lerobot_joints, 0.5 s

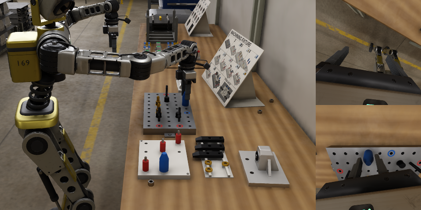R joints 83 14 -79 53 79 -93 38, 580 -109 76, 0 0 -100, 0 -100 0, 38. L joints 88 80 -70 126 101 -105 48, 322 321 182, 0 0 -100, 0 -100 0, 110. Torso joints 432. Base. Camera 100 -1516 690, 22 88 -41, 97 -24 2
{"right_j1.pos": 83.0, "right_j2.pos": 13.5, "right_j3.pos": -79.4, "right_j4.pos": 53.0, "right_j5.pos": 79.1, "right_j6.pos": -93.0, "right_j7.pos": 38.3, "right_grip.pos": 34, "left_j1.pos": 88.5, "left_j2.pos": 79.9, "left_j3.pos": -69.7, "left_j4.pos": 126.0, "left_j5.pos": 101.1, "left_j6.pos": -105.3, "left_j7.pos": 47.6, "left_grip.pos": 100, "t1.pos": 432.2, "forward.pos": 0.0, "left.pos": 0.0, "turn_left.pos": 0.0}

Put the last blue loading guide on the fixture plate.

{"right_j1.pos": 87.3, "right_j2.pos": 27.6, "right_j3.pos": -76.5, "right_j4.pos": 69.4, "right_j5.pos": 83.3, "right_j6.pos": -100.7, "right_j7.pos": 40.7, "right_grip.pos": 34, "left_j1.pos": 88.7, "left_j2.pos": 79.8, "left_j3.pos": -69.6, "left_j4.pos": 125.9, "left_j5.pos": 101.3, "left_j6.pos": -105.6, "left_j7.pos": 47.6, "left_grip.pos": 100, "t1.pos": 430.4, "forward.pos": 0.0, "left.pos": 0.0, "turn_left.pos": 0.0}
